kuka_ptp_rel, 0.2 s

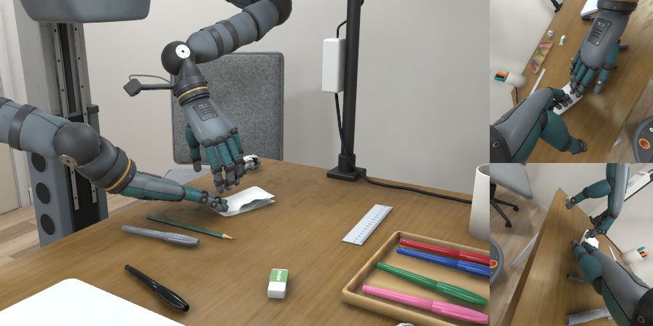R joints -4 42 -32 97 -108 39 112, 326 -134 710, 17 7 -98, 30 95 12, 34, tips 55 104 74, 26 147 92, 3 158 96, -18 145 97, -40 123 85. L joints 62 21 -116 116 17 -79 90, 305 9 775, -5 17 -98, -91 39 12, 80, tips 15 1 124, 21 -94 125, 4 -94 125, -12 -95 121, -28 -96 107. Torso joints 756. Camera 869 -703 1085, -54 79 -30, 83 56 -2

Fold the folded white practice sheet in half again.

R: PTP_REL {A1 0.04, A2 -0.14, A3 -0.11, A4 -0.53, A5 0.33, A6 -0.23, A7 -0.58}
R: GRIP(18.7)
L: PTP_REL {A1 0.11, A2 0.07, A3 0.08, A4 0.08, A5 0.13, A6 0.01, A7 -0.09}
L: GRIP(79.9)
